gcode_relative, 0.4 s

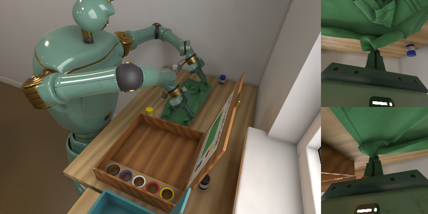R 564 125 56, 64 1 -76, -1 100 1, 3. L 552 391 96, 64 -2 -77, 8 100 5, 3. Base. Camera 724 -588 672, -32 71 -63, 91 42 1

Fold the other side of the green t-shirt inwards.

T1 G91 G1 X-11.6 Y-0.3 Z-11.5 A0.1 B-3.2 C0.0 S0.0
T2 G91 G1 X-23.0 Y2.9 Z-28.1 A-0.8 B-3.5 C2.6 S0.0
